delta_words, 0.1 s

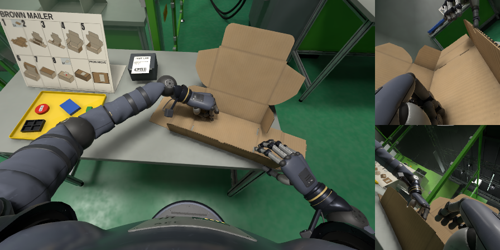R 235 497 183, -44 65 62, -38 -76 53, 66, tips 15 6 124, 21 87 125, 4 88 125, -13 88 122, -28 90 109. L 95 563 380, 38 92 -6, -91 38 15, 0, tips 21 -44 80, 17 -50 125, 6 -44 74, -10 -40 66, -22 -39 60. Camera 1375, 0 85 53, 100 0 0

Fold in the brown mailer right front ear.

R right 27 down 3 away 5 ccw 2 open 3t500498500i500502500m500501500r500502500l500501500 L right 1 down 10 near 1 tipleft 1t501500500i499494501m500500500r500500500l500500501
